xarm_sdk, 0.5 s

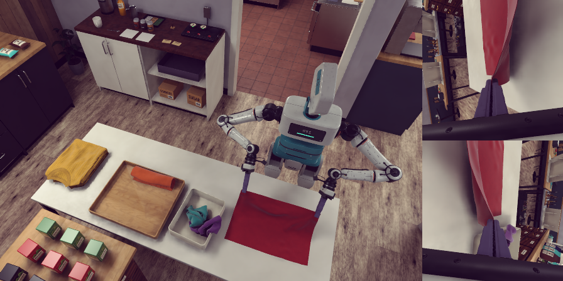R 486 -254 157, 77 8 -64, 64 -12 76, 2. L 495 180 157, 76 -11 -64, -65 -9 -76, 2. Base. Camera 1395 -118 1721, -60 -23 -77, -35 94 -1
right.set_servo_cartesian([485.6, -253.6, 156.6, 130.1, -8.1, 89.0])
right.set_gripper_position(14)
left.set_servo_cartesian([494.6, 179.5, 156.7, -130.3, -7.9, -91.3])
left.set_gripper_position(13)
base.move(0.0, 0.0, 0.0)

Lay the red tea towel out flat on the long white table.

right.set_servo_cartesian([422.1, -252.8, 103.1, 133.3, -11.7, 89.2])
right.set_gripper_position(31)
left.set_servo_cartesian([431.0, 181.1, 103.9, -134.0, -11.4, -90.9])
left.set_gripper_position(0)
